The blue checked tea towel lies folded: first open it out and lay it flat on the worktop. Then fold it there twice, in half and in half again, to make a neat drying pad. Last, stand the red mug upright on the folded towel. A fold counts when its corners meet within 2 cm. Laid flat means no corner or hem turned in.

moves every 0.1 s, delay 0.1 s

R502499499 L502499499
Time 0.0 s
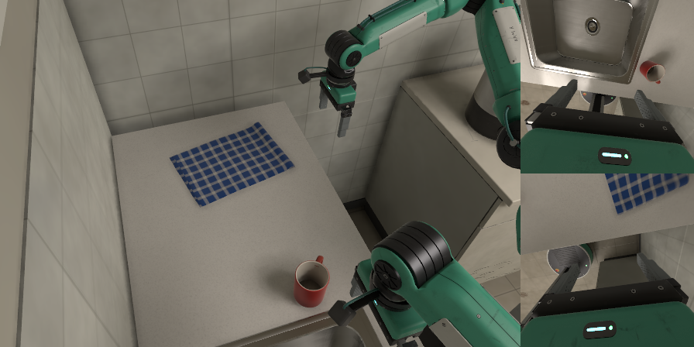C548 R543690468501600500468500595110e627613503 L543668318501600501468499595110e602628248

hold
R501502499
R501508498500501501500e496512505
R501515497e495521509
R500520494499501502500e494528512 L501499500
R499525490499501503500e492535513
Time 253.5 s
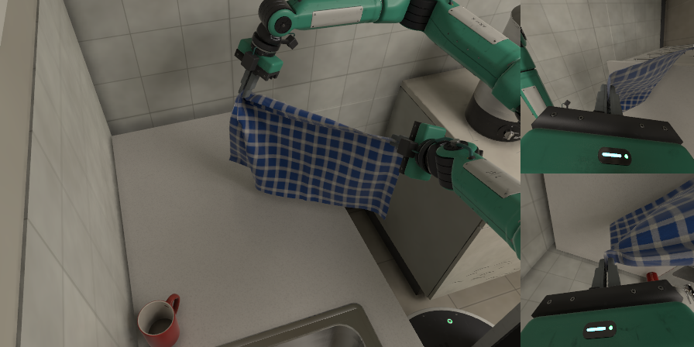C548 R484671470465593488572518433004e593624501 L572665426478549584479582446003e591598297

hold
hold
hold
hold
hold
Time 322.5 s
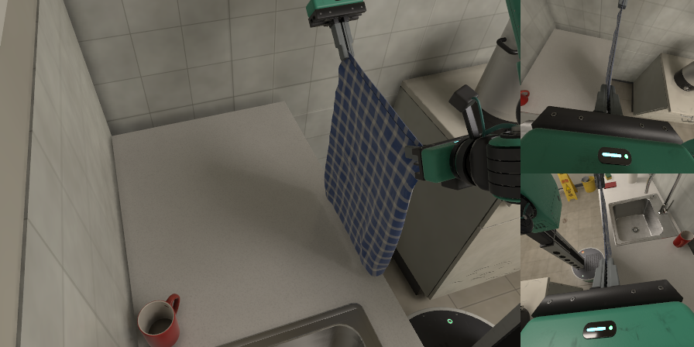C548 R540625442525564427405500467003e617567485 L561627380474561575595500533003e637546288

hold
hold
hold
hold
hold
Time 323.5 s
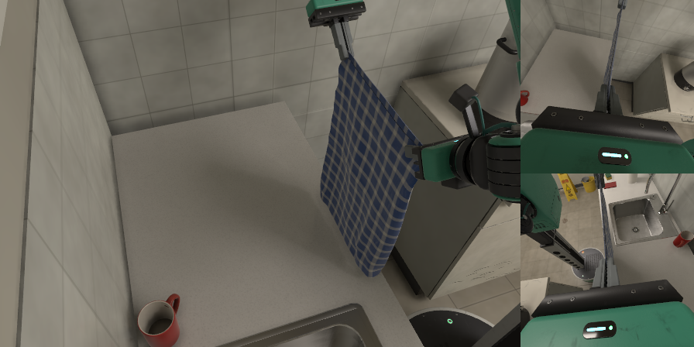C548 R540625442525564427405500467003e617567485 L561627381474561575595500533003e638546288

hold
hold
hold
hold
hold
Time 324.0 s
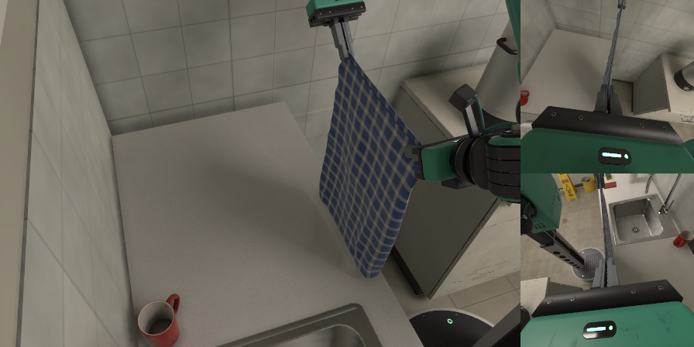C548 R540625442525564427405500467003e617567485 L561627381474561575595500533003e638546288

hold
hold
hold
hold
hold
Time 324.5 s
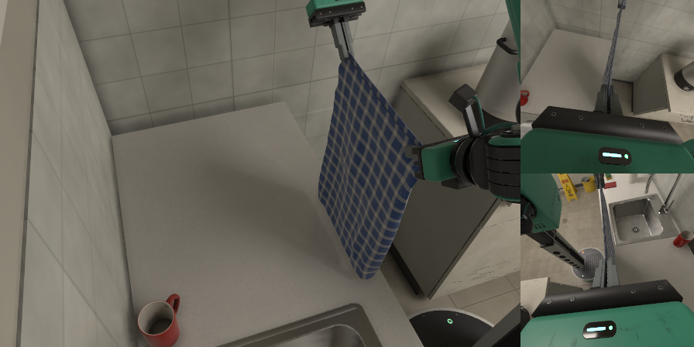C548 R540625442525564427405500467003e617567485 L561627381474561575595500533003e638546288

hold
hold
hold
hold
hold
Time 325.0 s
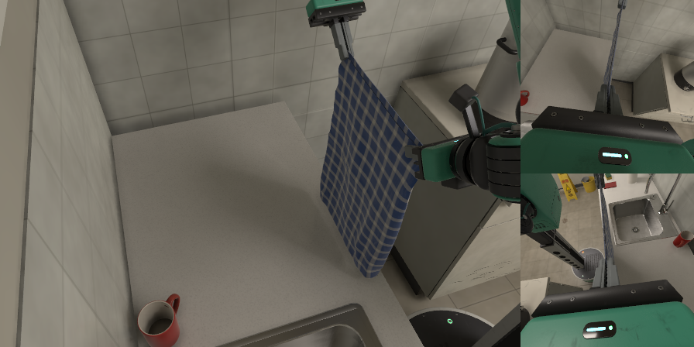C548 R540625442525564427405500467003e617567485 L561627381474561575595500533003e638546288

hold
R499504498501500500500 L499503497500500499500
R496509496501500499500 L496508496
R492514494502500498500 L491513495501501498500
R487516492502500498500 L487516493501501498500
R481517490502500498500 L480517491501500497500
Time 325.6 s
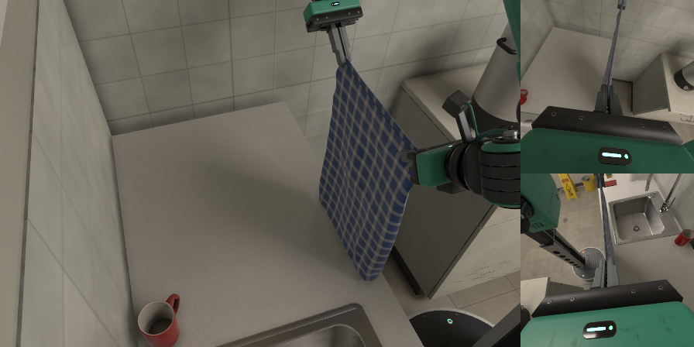C548 R537629441526565429406503467003e612568483 L558631380476561575595497532003e632549287

R476517488501500498500 L476516490501500497500
R473516488501501498500 L473516490501500496500
R471516489501501498500 L471516489501500496500e472521499
R470518489 L470519489e469526494
R470523489 L470523488501499499500e467531489
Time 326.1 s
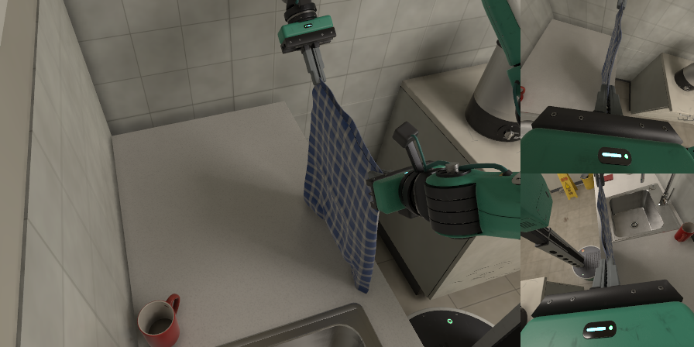C548 R525638436529565430406507467003e598572479 L545639375480562576594491532003e622557287

R470527489 L471528488501499499500e467534489
R471530489500501502500 L472531489e467537489
R472532489 L472533490500500501500e469539491
R472533490499500503500 L472534490e472539495
R472534490499500504500 L473534490499500503500e474540494
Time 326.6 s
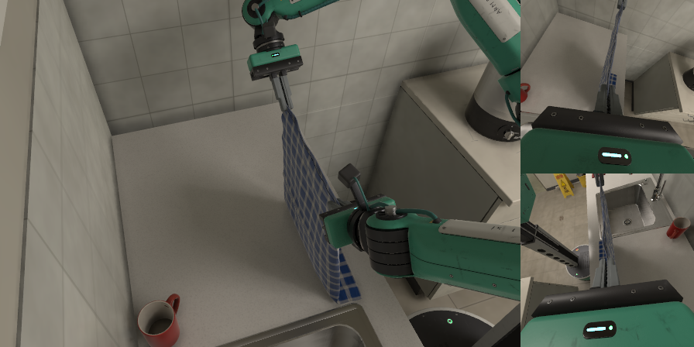C548 R506655429528565430406506467003e577584471 L527656369480561577594490532003e603577280

R473535490498501506500 L474535490498500504500e476540495
R474535490498501506500 L474535490498500505500
R475534491498500506500 L476535491499500505500e480541497
R479529492499500506500 L480529492499500505500e483537497
R485521493499501505500 L484522493499500504500
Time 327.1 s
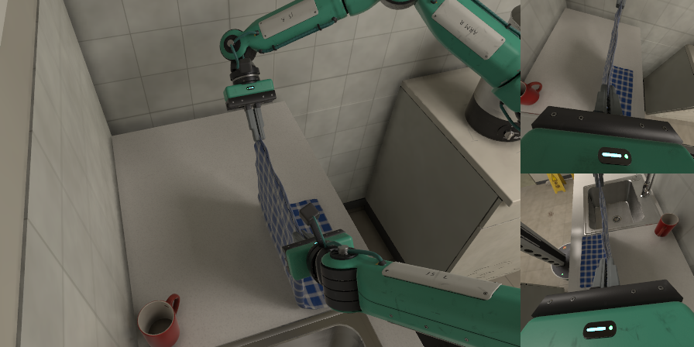C548 R492674425523565428406496467003e564598465 L513675364476561575595497532003e593597277

R493510496 L493510496
hold
L503498499
hold
hold
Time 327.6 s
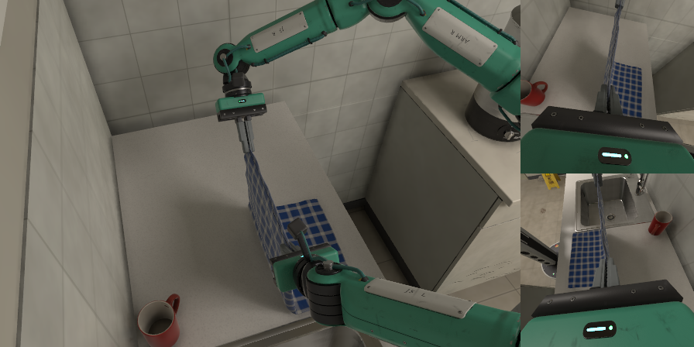C548 R488678423520565427406493468003e563600464 L509680363475562575595500532003e592600277

hold
hold
R502498498 L501499499
hold
R502498499
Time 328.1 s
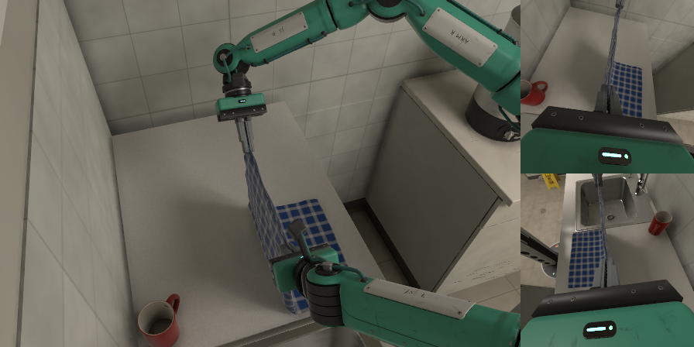C548 R488678423520565427406493468003e563600464 L509680362475562575595500532003e592600277

hold
hold
hold
hold
hold
hold
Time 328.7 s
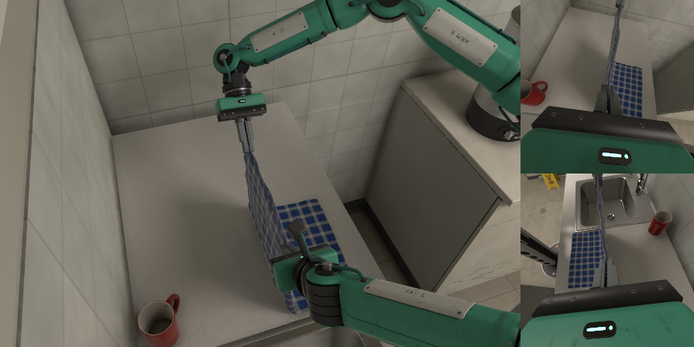C548 R488678423520565427406493468003e562600464 L509680362475562575595500532003e592600277

hold
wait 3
R508505501 L507504500499500502500
R516514503499500502500 L512511502499500505500
R524522506498500503500 L518518504498500507500
R529527508498499504500 L521522505497500509500
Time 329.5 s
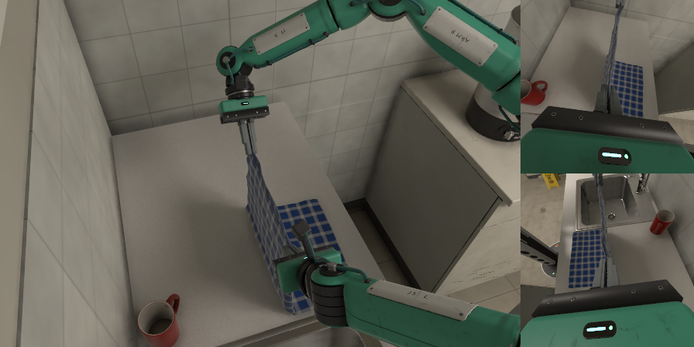C548 R492682424519565426406491468003e565601468 L512683363472561574595504532003e592601274

R531530509498498507500 L523526505496501510500
R530530508498498510500 L522529505495502510500
R529530508499498512500 L522530506493503511500
R527530507499497514500e516511522 L521529506491504512500
R524527506500495516500e515512520 L520527505490505513500
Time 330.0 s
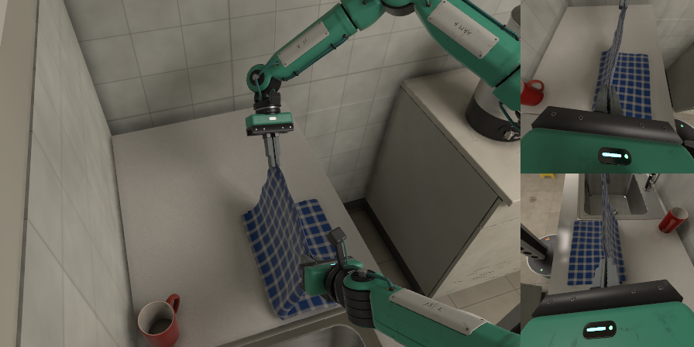C548 R506699429511565425409476466003e575605482 L522698367463562569593525528003e590609271

R520524505502494517500 L519524504489506513500
R517522504503494517500 L517522504488506513500
R517522504503494518500 L517522504487506512500
R518522505503493517500 L517522504487507512500
R518521505504493517500 L518521503486507511500
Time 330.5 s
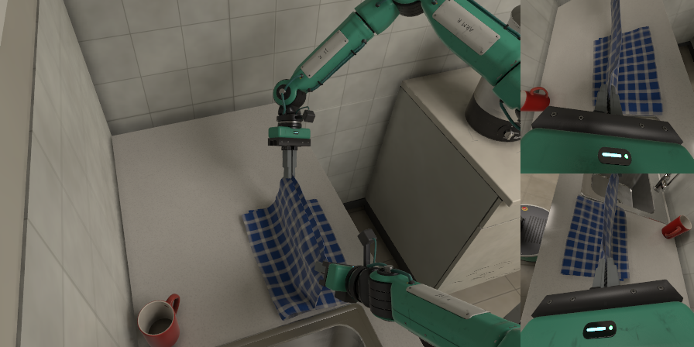C548 R515711432500568427423453457003e582610491 L530710369455566560587547513003e589610277

R518521504504493517500 L518521503486507511500
R518520504504493516500 L517520503486507511500e497500530
R518520504504493516500 L517520502486507510500e497504527
R516519504505494515500 L516519502487506509500e498504527
R514518504505494513500 L515519502488506508500e498506527
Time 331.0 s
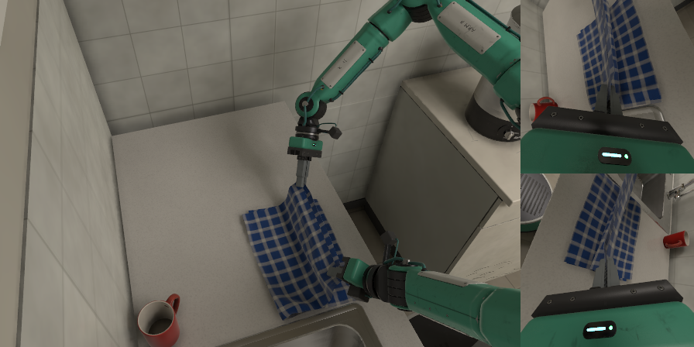C548 R524724435487571431448436443003e594620501 L539723372449571548575564485003e587610294

R514517503506494512500 L514518502488506507500e499506525
R513517503506495512500 L512517502488506506500e499508524
R512516503506495511500 L512517502488505506500e499509523
R511513503504496509500 L510514502490504505500e499509519
R509509503503497507500 L508510502493503503500
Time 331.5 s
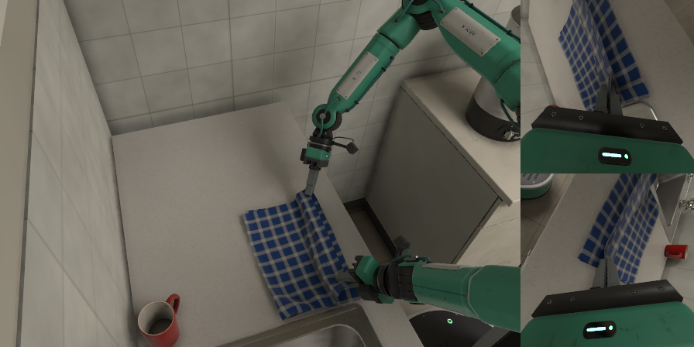C548 R529732437479574436467433434003e599625504 L545732374445574540566567466003e586613303

R506505502502498504500 L505505500496502502500
hold
hold
hold
hold
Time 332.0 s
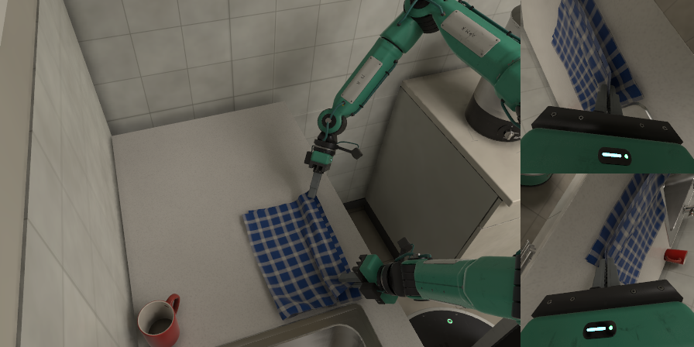C548 R531736437476574437473433431003e601628506 L547735374444574537562567459003e586614307

Re506506503
Re508511504
Re509513504
Re510513504
R498493498500501498500e511516505 L498494498502499499500e498503488
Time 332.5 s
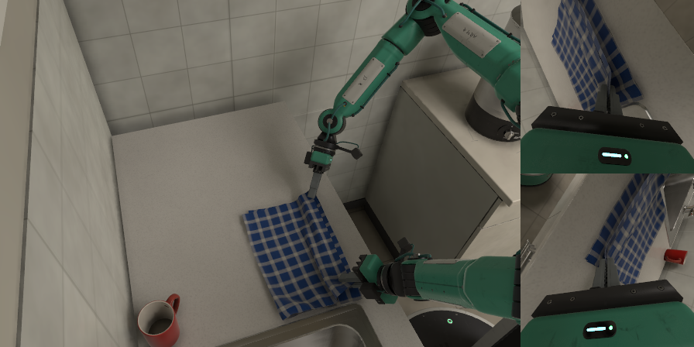C548 R531736437476574437473433431003e603631507 L547735374444574536562567459003e586614307

R493485496498503495500e515525505 L493487496506497497500e497503473
R486476492496504491500e516537504 L487478494509495495500e498503459
R480469489495506488500e511543500 L483471493512494493500e500504451
R476466488495507486500 L480467493514493492500e502504450
R477467489495507485500 L479467492515493491500
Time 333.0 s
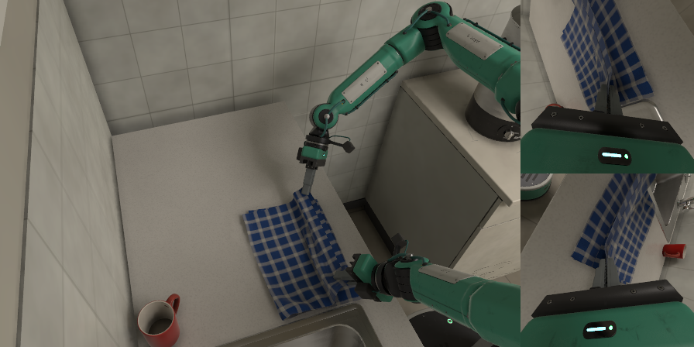C548 R525727435481573434461433437003e609645509 L542727373446573542569567471003e586616291

R478469490495507485500 L479470493515493491500
R480471491495507484500 L480471493514493490500
R480471492495507483500 L480471493514492489500
R481471492496507483500 L480471493514492489500
R480471491497507483500 L480473492513493489500
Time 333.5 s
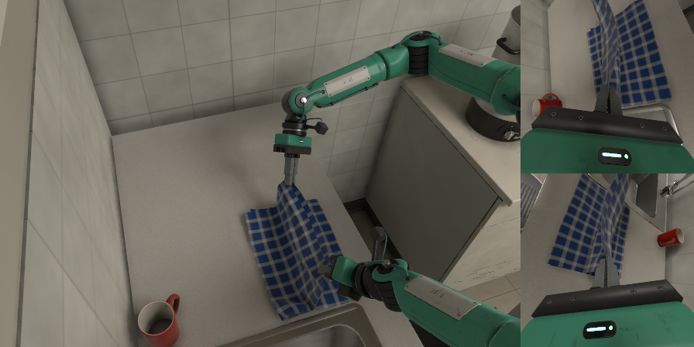C548 R512710430494570429433445450003e600663501 L529710368453569554583556501003e589610276

R480471491498506483500 L479472491513493488500
R479470492498506483500 L480470492513493488500
R479470492498506484500 L480470492512494488500
R478470491499507483500 L480470492512494487500e504479520
R477470491500506483500 L481469493512494486500e503485517
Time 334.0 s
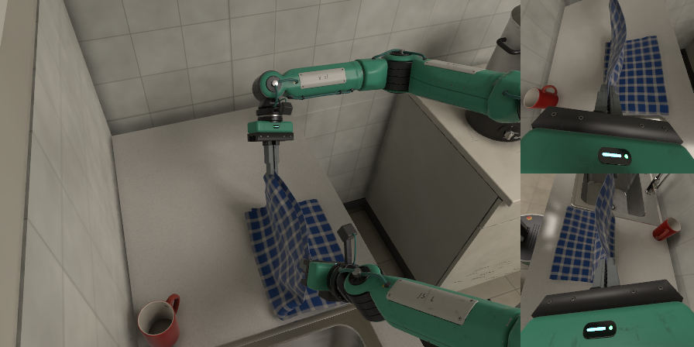C548 R500696426508567426414467461003e584668489 L518695365461565565592534521003e592598282

R475472490501505483500 L480472492511494486500e501494512
R474477489501504485500 L479478491509495488500e497503510
R475490489501503488500 L480492492507497491500e493515505
R478505490501502493500 L482506494504499494500e490526502
R491517495 L493518497501500498500e490528497
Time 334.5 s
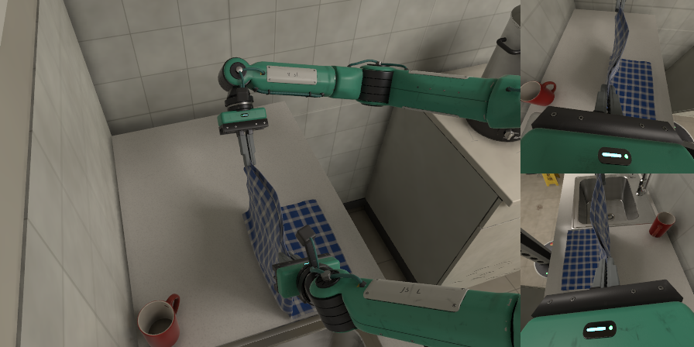C548 R488686422519564425406490467003e569665474 L507686361468561572594511532003e592597284

R507522501500500502500 L506522501500500502500e494524489
R522521507499500506500 L520520505498500505500e497517484
R533520511498499510500 L528519507496501508500
R536518512498498512500 L530517509494502511500
R535520511498497514500 L529520508492503513500
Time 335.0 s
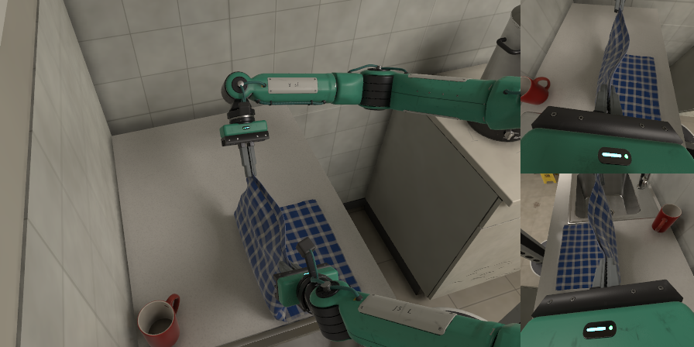C548 R492697423516564425407485467003e575670479 L510696362467562571594515531003e590606278

R530520509499496516500 L526521507491505513500
R526521507500495517500 L523522506489506513500
R520518506500495515500 L519519505490505512500
R516515505501495513500 L516515505491504510500
R510508503501497508500 L510509502495503506500
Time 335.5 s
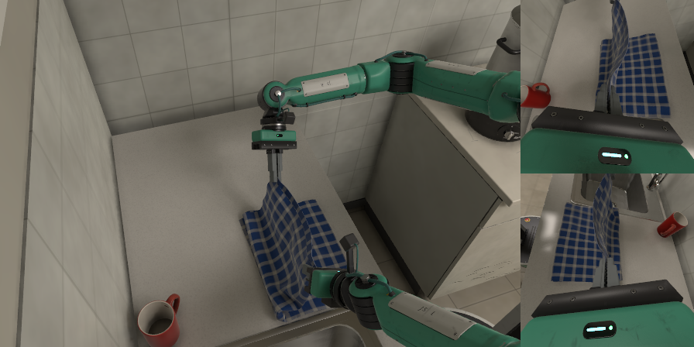C548 R506707428503566425417460461003e593668495 L523707366457564564589540519003e589613272

R506503500 L505502500
hold
hold
hold
hold
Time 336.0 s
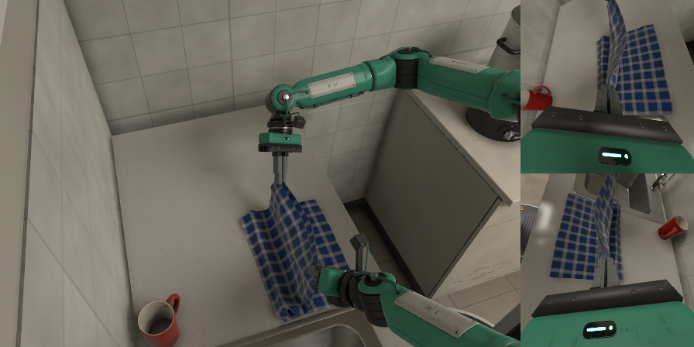C548 R508710428501567426421455459003e597667497 L525709367455565562588546515003e589614272

R502498500500500501500 L502499500
R503498501 L503499500
hold
hold
hold
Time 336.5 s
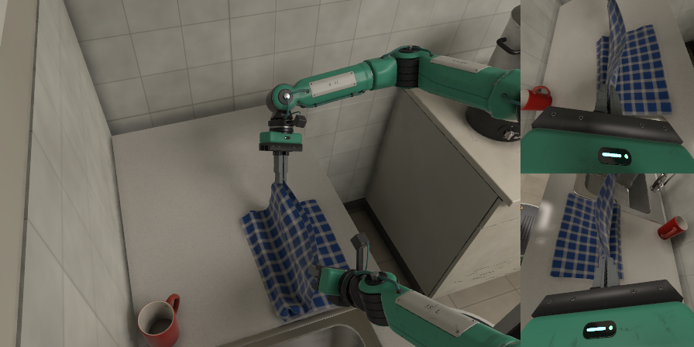C548 R508710429500567426421455459003e597667498 L525709367455565562588546515003e589614273

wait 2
R505503501501498504500 L506503501496502503500
R510509502502496508500 L511509502493504506500
R515515504503495512500 L517514505490505508500
R518518505503494515500e518494511 L520518506488506510500
R519520506504494516500 L522519506486507511500
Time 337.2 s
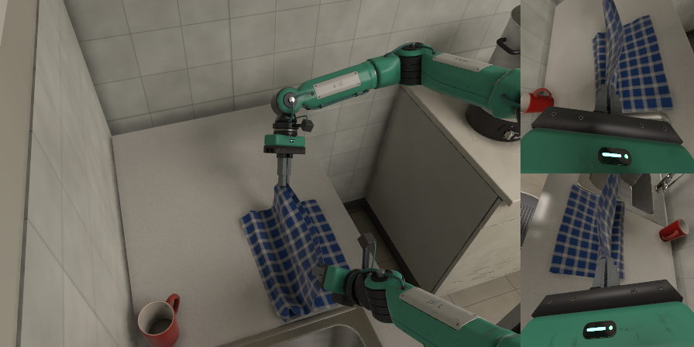C548 R511714430497569428428448454003e601665500 L529713368454567558585552507003e588614276

R519521506504493516500 L522520505486507511500
R518519506504493516500 L520519505487507510500
R518520506505493515500 L520521504487507509500e496507523
R518520505505494513500 L518520504488506508500e496511519
R518519504505495512500 L518520503488506506500e496514517
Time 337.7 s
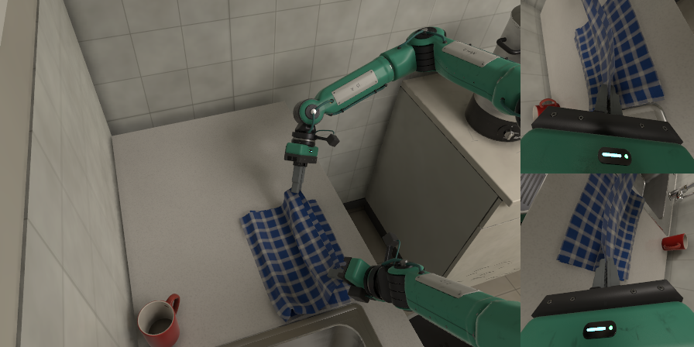C548 R521726433485572432454434441003e610656507 L540725372447571546572566480003e586616289

R516518505505495511500 L516518503489505505500e497514514
R515517505504496509500 L515517503491504505500e497516512
R513514504503497506500 L513514503494503504500e498515508
R511510503502498504500 L510510502495502503500e499511505
R510509503502498504500 L510510501496502501500e499511504
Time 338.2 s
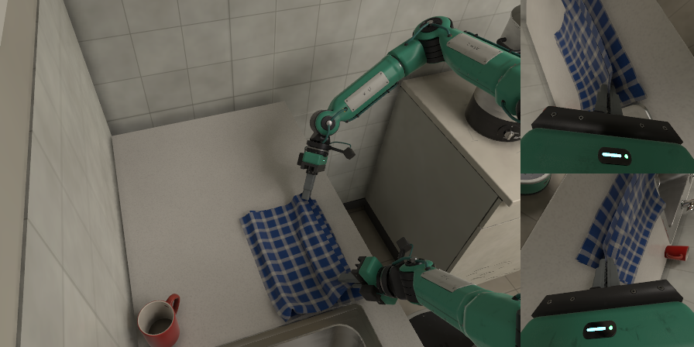C548 R528735435478574436468433433003e614652509 L547735374444573539564568464003e584624293

R509508502502498503500 L509509502497502501500e499511504
R508506502502499502500 L508507501498501501500e499512500
R507505502501499502500 L507506501498501501500e499512499
R504501501
R503500500501500501500 L502501499
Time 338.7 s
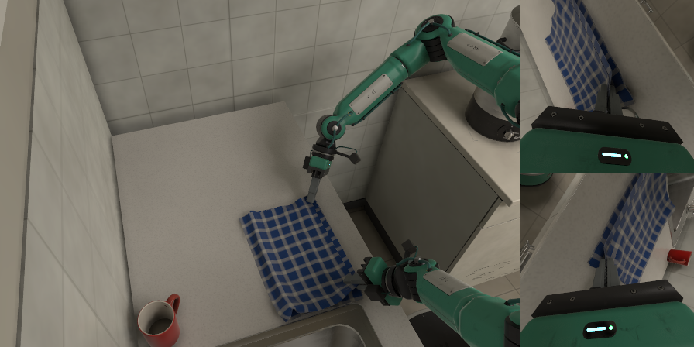C548 R531739436476574437473433431003e615652510 L550739375444574537562567459003e584629293

hold
hold
hold
hold
R502499500500500500500
R503500500 L502500500
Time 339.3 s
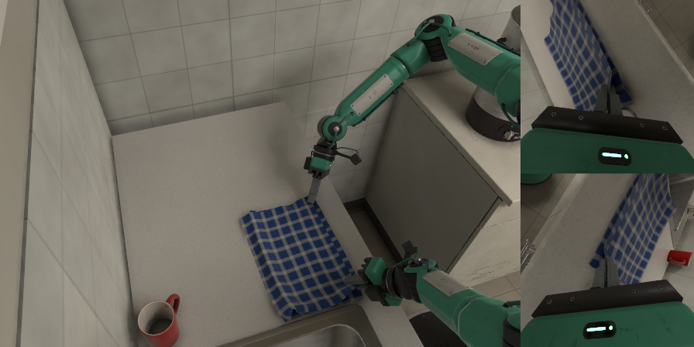C548 R531740436476574438473433431003e615652510 L551739375444574537562567459003e584629293

R504502501 L503503500e500508498
R504503501e504509499 L504504500e500513495
R504503500 L504504500e500514492
R504501498500500500515 L501500501500500500515e500509495
R502498496 L498497502e500506497
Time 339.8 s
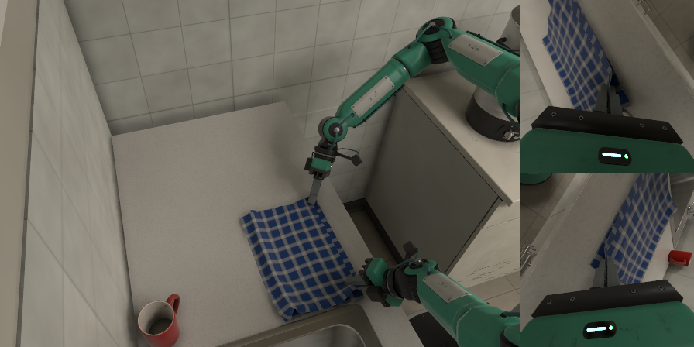C548 R532741436476574437473433431007e616654510 L551741375444574537562567459003e584634290

R501494497501500500512 L498493502500500500516e500502496
R502495503 L503495499e500504492
R504493508 L508493496e501506487
R507490511 L512492493e501508482
R508488513500500500503 L514490491500500500503e503510477
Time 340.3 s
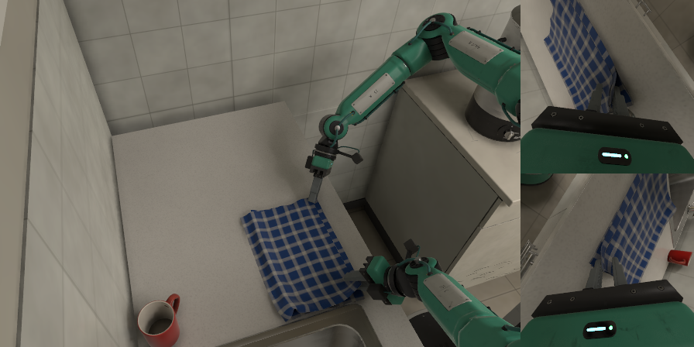C548 R532738438476574438473433431019e617649510 L553738375444574537562567459019e584636284

R509488515 L516489490e504512475
R508486516 L516487490e504506478
R509487518e528517502 L518488489e502499484
R508483518500500500506e529521500 L518485489500500501506e502491487
R509481518e529521499 L518481488e502487488
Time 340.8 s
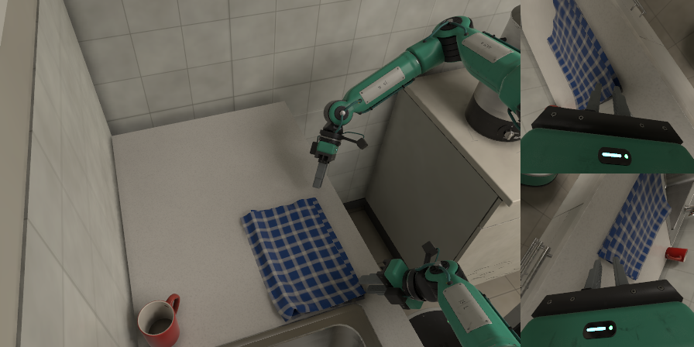C548 R536732447476574437473433431028e631656512 L561732369444574536562567459028e586637274

R509480516e525520497 L516480489e502485489
R507482513e520520496 L513483491e502486491
R504488508e511515496 L509488494
R503495503e504508498
R501498500
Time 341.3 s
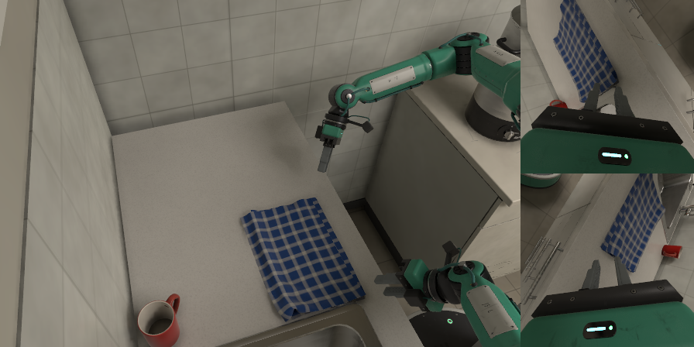C548 R539725453476574438473433431028e641664511 L566724366444574537562567459028e588632269

L501500499
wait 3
L501499499
hold
hold
R501499496501503497500 L502497495
